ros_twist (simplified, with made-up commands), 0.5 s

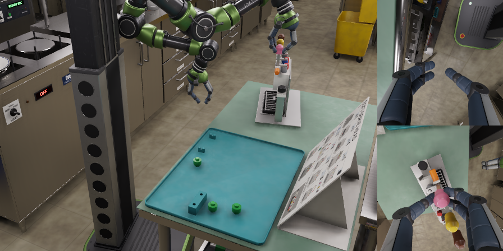R 561 193 1186, -10 -2 -100, -97 25 9, 13, tips 0 -16 144, 12 15 146, -12 13 146. L 249 228 910, 19 1 -98, -98 -4 -19, 20, tips 0 19 145, 12 -18 147, -12 -18 147. Base. Camera 594 -1400 1772, -21 83 -51, 97 24 0

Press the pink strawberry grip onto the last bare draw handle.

right_twist: {linear: {x: 0.000, y: 0.001, z: 0.008}, angular: {x: -0.01, y: 0.02, z: 0.00}}
right_gripper: {position: 0.001}
right_thumb: {thumb_x: 0.000, thumb_y: 0.000, thumb_z: 0.000}
right_index: {index_x: 0.000, index_y: 0.000, index_z: 0.000}
right_middle: {middle_x: 0.000, middle_y: 0.000, middle_z: 0.000}
left_twist: {linear: {x: 0.000, y: 0.000, z: 0.000}, angular: {x: 0.00, y: 0.00, z: 0.00}}
left_gripper: {position: 0.021}
left_thumb: {thumb_x: 0.000, thumb_y: 0.000, thumb_z: 0.000}
left_index: {index_x: 0.000, index_y: 0.000, index_z: 0.000}
left_middle: {middle_x: 0.000, middle_y: 0.000, middle_z: 0.000}
cmd_vel: {linear: {x: 0.000, y: 0.000}, angular: {z: 0.000}}
